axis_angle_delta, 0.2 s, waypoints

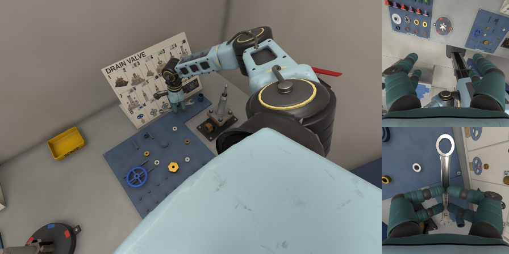R 466 -425 68, 1 0 -100, 86 -51 1, 3, tips 19 -9 109, 19 10 109, -19 10 109, -19 -10 109. L 394 240 641, 0 0 -100, 0 -100 0, 100, tips 19 58 131, 19 -58 131, -19 -58 131, -19 58 131. Base. Head -52 58. Camera 96 -55 727, 32 -42 -85, -79 -61 0

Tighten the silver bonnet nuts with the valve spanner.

right position: -2.1 0.0 3.8; rotation: 0.02 0.02 -1.00 20.5; gripper: 0.1; thumb: 0.0 0.4 -0.2; index: 0.0 -0.5 -0.3; middle: 0.0 -0.6 -0.3; ring: 0.0 0.5 -0.3
left position: 0.0 0.0 0.0; rotation: -0.41 -0.82 -0.40 0.1; gripper: 10.0; thumb: 0.0 0.0 0.0; index: 0.0 0.0 0.0; middle: 0.0 0.0 0.0; ring: 0.0 0.0 0.0
